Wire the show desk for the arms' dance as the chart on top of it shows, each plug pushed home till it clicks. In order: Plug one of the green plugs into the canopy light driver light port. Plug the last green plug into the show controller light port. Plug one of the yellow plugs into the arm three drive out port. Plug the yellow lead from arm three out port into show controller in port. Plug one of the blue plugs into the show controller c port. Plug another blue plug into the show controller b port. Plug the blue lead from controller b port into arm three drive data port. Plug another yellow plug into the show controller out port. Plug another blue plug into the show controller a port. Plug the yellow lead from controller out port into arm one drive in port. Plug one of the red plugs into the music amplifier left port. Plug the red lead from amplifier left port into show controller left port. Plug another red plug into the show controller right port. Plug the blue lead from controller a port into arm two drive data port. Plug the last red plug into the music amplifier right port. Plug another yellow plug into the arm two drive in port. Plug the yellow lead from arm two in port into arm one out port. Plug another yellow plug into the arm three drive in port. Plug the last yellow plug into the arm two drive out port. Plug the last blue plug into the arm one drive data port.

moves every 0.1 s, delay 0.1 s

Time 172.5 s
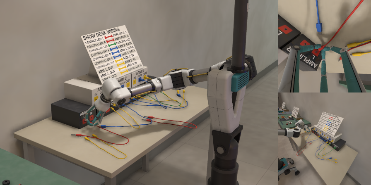C521 R437728731457585530458511410008t500480697i497500697m491500700e554666739

R493498504
R493499504
R493499504
R493499504
R492498505t500519494i475484486m535485482e495494497
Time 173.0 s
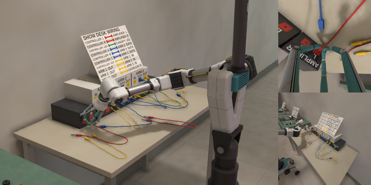C521 R434728732457585530458511410007t500480697i498500697m492500700e553665738

R491498506t500522493i472482483m538483479
R492499506t500525491i469481480m542481476
R492498507
R491499508m541481476
R489499508
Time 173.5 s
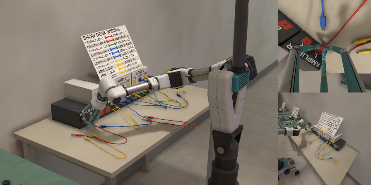C521 R432728734457585530458511410006t500481697i498501697m493500700e551663736

R489499508
R491498507
hold
hold
R494499505i468480480
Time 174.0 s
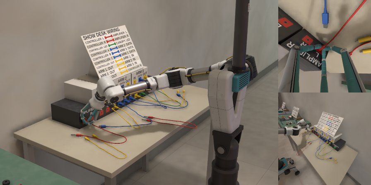C521 R430728735458586530458511410005t500481696i499501697m493500700e550663735

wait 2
R496499503
R499499501
R501499500
R502499499
R502499499
R502499499
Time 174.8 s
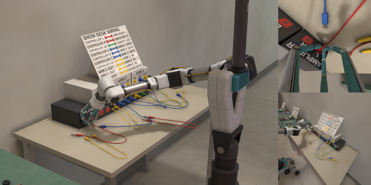C521 R430728735457585530458511410006t500481696i498501697m493500700e550663736

hold
hold
Rt500517495i477484487m533485483
Rt500515496i478486488m531486484
Rt500489500i508502502m502503499
hold
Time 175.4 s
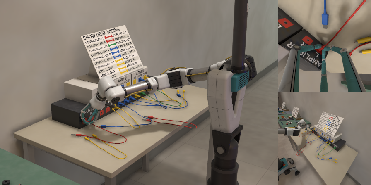C521 R431728735457585530459511410007t500481697i498501697m492500701e551664736

Rt500490499
Rt500491501
Rt500496502i501500501
Rt500499502i500499501
Rt500502501
Ri499500500
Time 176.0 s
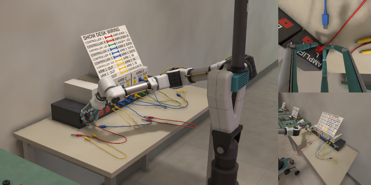C521 R431728735457585530458511410018t500467699i506503700m494503700e551664737

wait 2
R504493494t500499500
R508487489500499500500t500498501
R509482478500496500500t500498501
R506482469500492500500t500498501
R497489461500486500500t500499500
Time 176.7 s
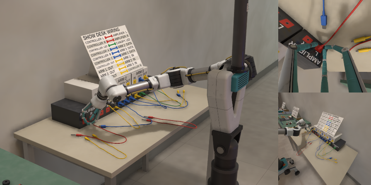C521 R433725731456585529460511409020t500465699i506503700m494503700e552663738

R489496458500482500500
R484503457500479500500
R482505460500480500500
R484505465499484500500
R487504472499489500500
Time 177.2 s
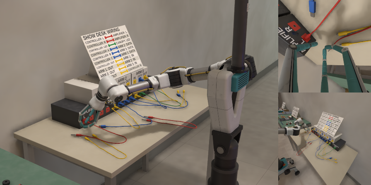C521 R428724714450585517484511402020t500465699i506503700m494503700e549663734

R492502482
hold
hold
hold
hold
hold
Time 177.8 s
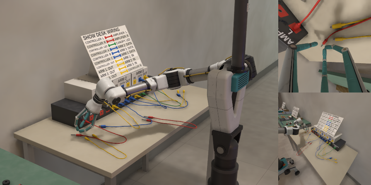C521 R425725708449585513491510401020t500465699i506503700m494503700e547663732

hold
R501505499501501500500
R501510499
R500517499501502500500e498505494
R500519499501502500500
R500518498
R500517498500501500500
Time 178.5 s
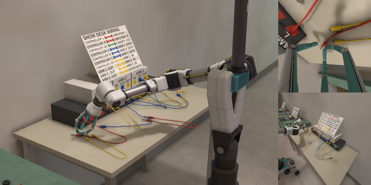C521 R425730709450585515490511401020t500465699i506503700m494503700e547664731

R500513499
R501511499
R501510500i505500500
Ri509500501
Ri514501503
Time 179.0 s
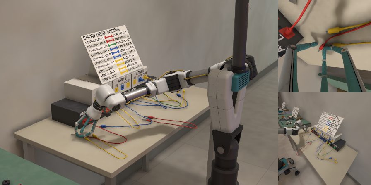C521 R425734708450585515489510401019t500465699i500502698m491503700e547666729

Ri520503505
Ri521503505
Ri521503505
Rt500505500i500500502m506497499
Ri500500502
